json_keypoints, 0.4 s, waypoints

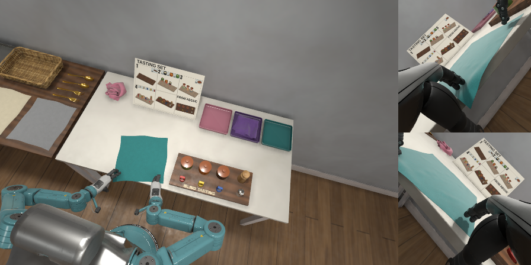R 423 -127 828, 28 7 -96, 93 24 29, 96, tips 15 -10 124, 22 104 125, 4 104 125. L 390 115 814, 33 -9 -94, -90 25 -34, 96, tips 15 11 124, 22 -104 125, 4 -104 125. Base. Camera 186 -311 2051, 46 4 -89, 26 -96 10
{"right": {"points": [389.2, -135.0, 943.0, 368.9, -140.6, 811.4, 476.4, -112.5, 844.8], "thumb": [15.2, -10.5, 123.5], "index": [21.7, 103.8, 124.9], "middle": [3.7, 104.5, 125.2]}, "left": {"points": [350.2, 125.6, 926.4, 337.6, 129.3, 793.8, 442.5, 100.3, 833.7], "thumb": [15.3, 10.6, 123.6], "index": [21.5, -104.2, 124.8], "middle": [4.3, -103.7, 125.2]}, "base": [0.0, 0.0, 0.000]}

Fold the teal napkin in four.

{"right": {"points": [428.5, -128.2, 946.7, 398.2, -136.3, 817.2, 507.9, -107.8, 841.6], "thumb": [15.2, -10.1, 124.0], "index": [21.6, 103.9, 125.2], "middle": [3.8, 104.7, 125.2]}, "left": {"points": [350.6, 125.6, 926.1, 337.6, 129.3, 793.5, 442.6, 100.1, 833.2], "thumb": [15.3, 10.7, 123.6], "index": [21.4, -103.8, 124.3], "middle": [4.3, -103.7, 126.2]}}
